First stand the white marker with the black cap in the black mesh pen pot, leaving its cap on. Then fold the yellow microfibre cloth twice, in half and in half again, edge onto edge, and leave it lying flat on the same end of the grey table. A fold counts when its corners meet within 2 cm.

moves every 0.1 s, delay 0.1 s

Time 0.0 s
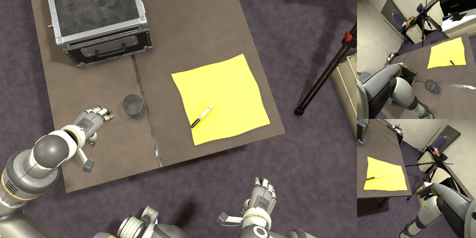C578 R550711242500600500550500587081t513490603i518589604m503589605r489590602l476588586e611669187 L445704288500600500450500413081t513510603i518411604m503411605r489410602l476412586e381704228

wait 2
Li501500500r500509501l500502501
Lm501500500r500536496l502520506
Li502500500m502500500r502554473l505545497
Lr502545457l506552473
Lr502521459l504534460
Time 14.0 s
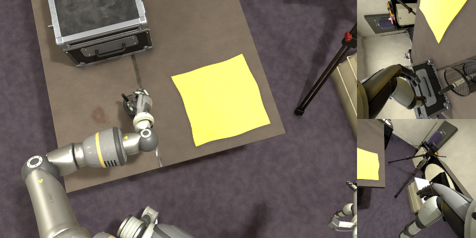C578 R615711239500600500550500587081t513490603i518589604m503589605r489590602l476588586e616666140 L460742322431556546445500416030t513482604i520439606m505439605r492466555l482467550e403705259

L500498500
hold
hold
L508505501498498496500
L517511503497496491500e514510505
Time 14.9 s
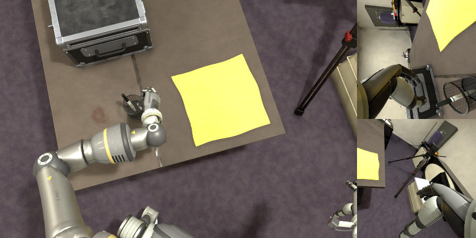C578 R615712239500600500550500587081t513490603i518589604m503589605r489590602l476588586e616666140 L470746323438569537452503412030t513482604i520439606m505439605r492466555l482467550e411710261

L529520505494493485500
L529520504494493485500
L529519504494494484500
L529518504495494484500
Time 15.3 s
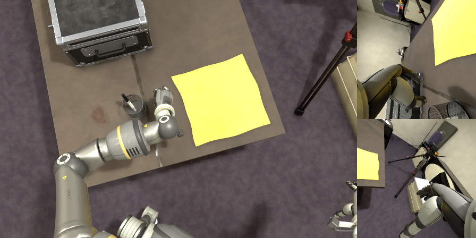C578 R615712239500600500550500587081t513490603i518589604m503589605r489590602l476588586e616666140 L483755324452584524462505408030t513482604i520439606m505439605r492466555l482467550e421717261

L528519505495494485500
L528520505494494485500
L528519505494494484500
L529519504494494484500e522507498
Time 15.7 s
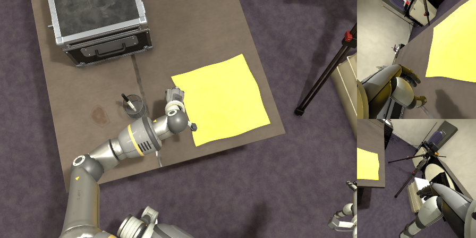C578 R615711239500600500550500587081t513490603i518589604m503589605r489590602l476588586e616666140 L495763326471595513471504404030t513482604i520439606m505439605r492466555l482467550e431722260

L529519504495493485500e522506498
L527518504495494486500
L521516503496495488500
L515510503497497491500
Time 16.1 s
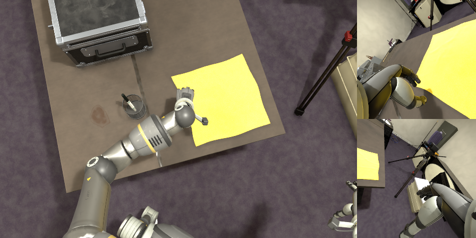C578 R615711239500600500550500587081t513490603i518589604m503589605r489590602l476588586e616666140 L507770327489599504480502402030t513482604i520439606m505439605r492466555l482467550e441725259

L507505501
hold
L500501500500500500500
hold
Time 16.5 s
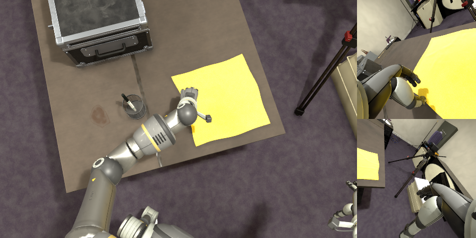C578 R615711239500600500550500587081t513490603i518589604m503589605r489590602l476588586e616666140 L513774328500600500484500401030t513482604i520439606m505439605r492466555l482467550e444726258

L500502500
L500515500
L500529500
L500534499
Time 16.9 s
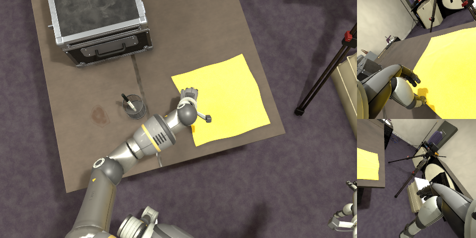C578 R615711239500600500550500587081t513490603i518589604m503589605r489590602l476588586e616666140 L513776328500600500484500401030t513482604i520439606m505439605r492466555l482467550e445727258

L500529500
L500523500
L498517499
L490510497
